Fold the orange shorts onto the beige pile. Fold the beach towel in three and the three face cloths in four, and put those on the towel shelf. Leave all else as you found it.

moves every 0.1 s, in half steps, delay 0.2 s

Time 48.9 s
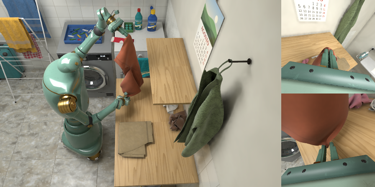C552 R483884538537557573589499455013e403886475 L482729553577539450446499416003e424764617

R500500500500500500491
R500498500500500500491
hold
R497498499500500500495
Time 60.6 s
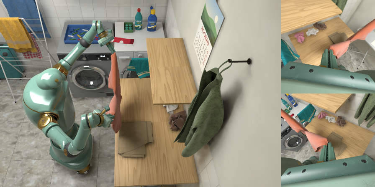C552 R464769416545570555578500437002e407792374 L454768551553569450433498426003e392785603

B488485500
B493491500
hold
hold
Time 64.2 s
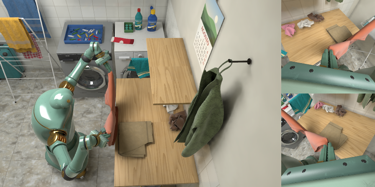C552 R457806406544571555578500438002e401827353 L447806541553569450433498426003e390823599

hold
hold
hold
hold
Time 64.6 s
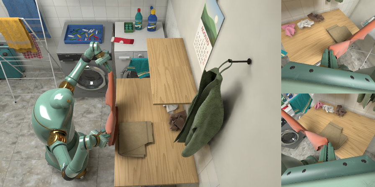C552 R457806406544571555578500438002e401827353 L447806541553569450433498426003e391823599

hold
hold
hold
hold
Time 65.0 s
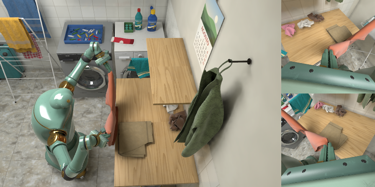C552 R457806406544571555578500438002e401827353 L447806541553569450433498426003e391823599

hold
hold
hold
hold
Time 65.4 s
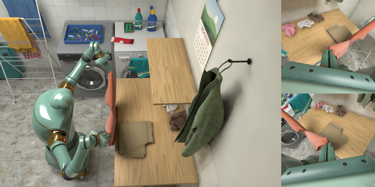C552 R457806406544571555578500438002e401827353 L447806541553569450433498426003e391823599

hold
hold
hold
hold
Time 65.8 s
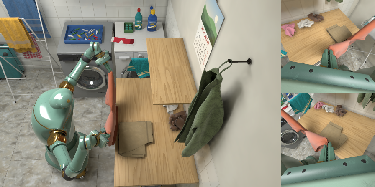C552 R457806406544571555578500438002e401827353 L447806541553569450433498426003e391823599

hold
L498498501
hold
hold
hold
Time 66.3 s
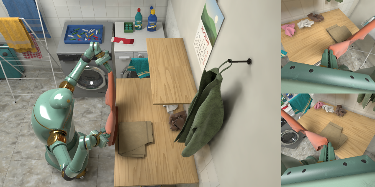C552 R457806406544571555578500438002e401827353 L447806541553569450433498426003e391823599

hold
R500504500 L501504502
R512528502496500502500 L513528505503502503500
R526556505493498505500 L525556509507504506500
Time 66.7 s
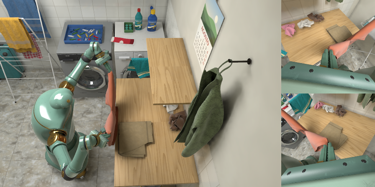C552 R457806406544571555578500438002e401827353 L447806541553569450433498426003e391823599

R533572506490496508500 L534570508510506509500
R533574506490496508500 L534572508510506509500
R533570506490496506500 L533570506509506507500
R535568505490496506500 L533572506508504508500
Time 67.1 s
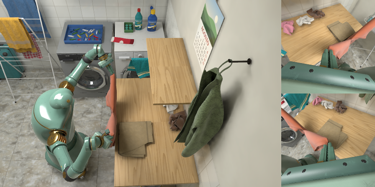C552 R461817407541574553579500439002e402831353 L452816543549573452431498428003e392827600

R534568508490498508500 L534570508508504508500
R534568508492498508500 L532568509509504507500
R531568507490498506500 L532568509509506507500
R528564504490496506500 L529564508509506507500
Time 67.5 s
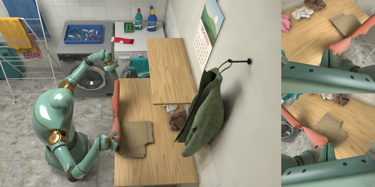C552 R469832408535580548581500441002e406837354 L459831544542578454428498430003e395834600

R517540504 L518540506
R504512500 L505512502503500501500
hold
hold
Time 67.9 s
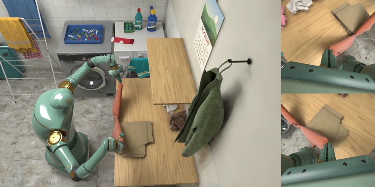C552 R475845409530585544582500443002e409841355 L465844546537583458426499433003e398839599

hold
hold
B501500500
B503499500
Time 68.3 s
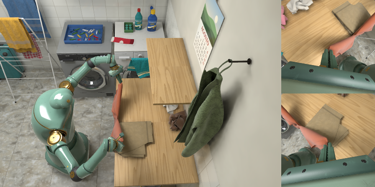C552 R474845409531584544582500443002e409841355 L465844546537583458426499433003e398839599

B506499500
B508499500
B509499500
B511499500
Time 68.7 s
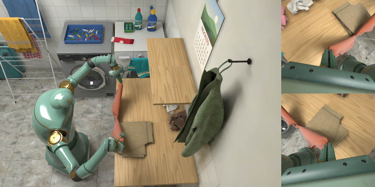C552 R475845409531584544582500443002e410841355 L466844546537583458426499433003e400838599

B513499500
B515499500
B517498500
B517498499
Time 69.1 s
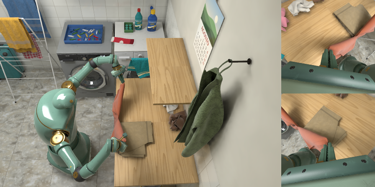C552 R481845409531584544582500443002e417841355 L472844546537583458426499433003e406838598

B518498499
B520498500
B521498500
B521498500
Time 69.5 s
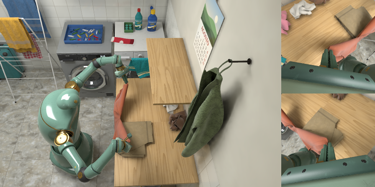C552 R488845408531584544582500443002e424841354 L479844545537583458426499433003e414838598

B522498500
B522498500
B523498499
B522498499
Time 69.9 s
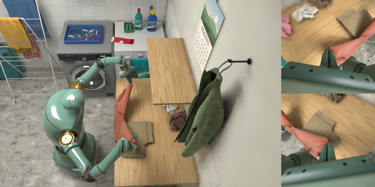C552 R496845408531584544582500443002e431841354 L488844545537583458426499433003e421839598

B522498500
B521498500
B521498500
B520498500
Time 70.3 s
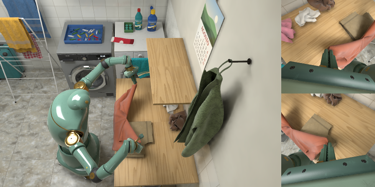C552 R506845407531584544582500443002e440841354 L497844544536583458426499433003e431838597

B519498500
B518498500
B517498500
B515499499
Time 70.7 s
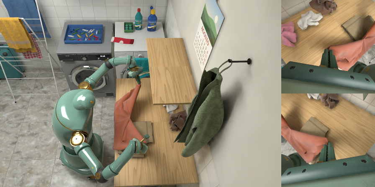C552 R515845407531584544582500443002e449841353 L506844544536583458426499433003e439838597

B513499499
B512499500
B510499500
B508499500
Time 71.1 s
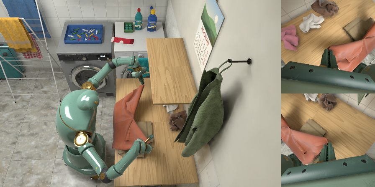C552 R522845407531584544582500443002e457841353 L513844543536583458426499433003e447838596

B506499500
B504500500
hold
hold
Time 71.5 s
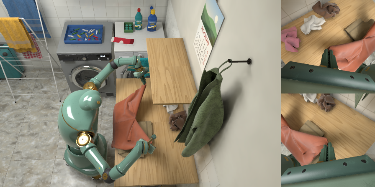C552 R525845406531584544582500443002e459841353 L516844543536583458426499433003e450838596

hold
hold
hold
L498498501
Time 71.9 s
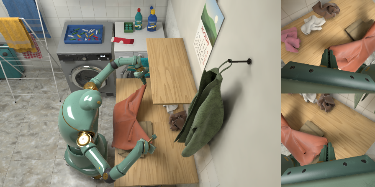C552 R525845406531584544582500443002e459841353 L517844543536583458426499433003e450838596

hold
hold
hold
hold
